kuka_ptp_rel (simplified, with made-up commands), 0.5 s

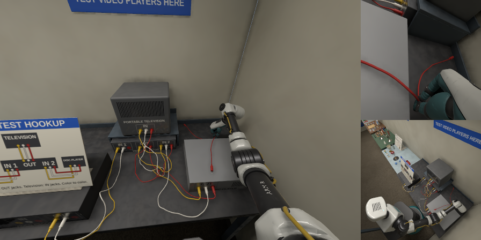R joints 55 33 50 44 -92 -58, 566 -486 77, -13 -11 -98, 75 64 -17, 0, tips 15 44 125, 17 50 125, 7 44 68, -10 40 60, -21 40 54. Torso joints 320. Base. Head -21 32. Camera 104 -38 637, 75 -31 -58, -36 -93 2

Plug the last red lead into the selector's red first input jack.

PTP_REL {A1 1.77, A2 -1.18, A3 -5.99, A4 -2.05, A5 2.05, A6 -2.53}
SET_middle({middle_x 0.0, middle_y 1.1, middle_z -3.8})
SET_ring({ring_x 0.1, ring_y 0.9, ring_z -1.7})
SET_little({little_x -0.6, little_y 1.7, little_z -2.2})
SET_torso({t1 42.7})
